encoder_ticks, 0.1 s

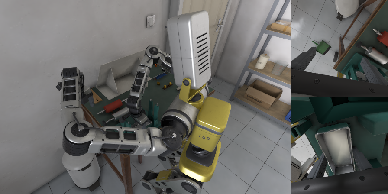R joints 112 -6 -114 106 112 -71 27, 275 34 48, -6 -20 -98, 96 -29 0, 59. L joints 116 43 -101 87 -72 98 -137, 480 231 223, 0 0 -100, 0 -100 0, 110. Torso joints 337. Base. Camera -56 574 805, 37 -66 -65, -86 -50 2
3317,1983,750,3256,3325,1244,2360,59,3365,2539,895,3037,1231,3158,491,110,337,0,0,2048

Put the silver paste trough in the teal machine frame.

3318,1983,750,3256,3325,1245,2360,73,3365,2539,895,3037,1232,3158,491,110,337,0,0,2048
